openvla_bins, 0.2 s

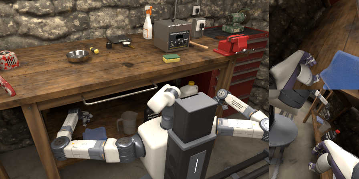R 467 209 1338, 3 86 51, -100 -2 9, 30, tips 15 24 125, 21 70 126, 4 69 125, -13 70 121, -28 72 109. L -367 258 1508, 0 81 59, -17 58 -80, 35, tips 15 -22 124, 21 -71 125, 4 -72 125, -13 -72 122, -27 -74 110. Base. Camera 1477, -2 -87 -50

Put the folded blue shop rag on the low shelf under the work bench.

128 128 128 128 128 128 80 128 128 128 128 128 128 128 128 128 128 128 128 128 128 128 127 130 128 132 148 143 92 128 128 128 128 128 128 128 128 128 128 128 128 128 128 128 128 128 128
